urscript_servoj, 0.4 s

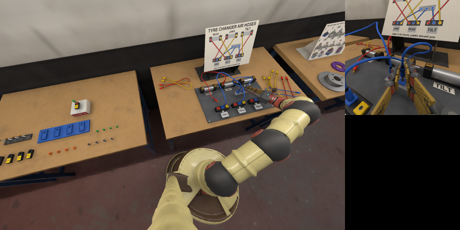R joints 44 60 22 53 -105 -86 -138, 730 -295 95, 57 79 -23, 82 -58 3, 12. Torso joints 256. Base. Camera 39 195 866, 41 8 -91, 18 -98 0
servoj([0.7598, 1.0544, 0.3764, 0.9316, -1.8279, -1.5019, -2.4045])
rq_move(232)
set_torso([0.256])
set_base([0.000, 0.000, 0.0000])

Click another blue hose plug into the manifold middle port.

servoj([0.7610, 1.0688, 0.3766, 0.9220, -1.8286, -1.5011, -2.4097])
rq_move(255)
set_base([0.000, 0.000, -0.0002])
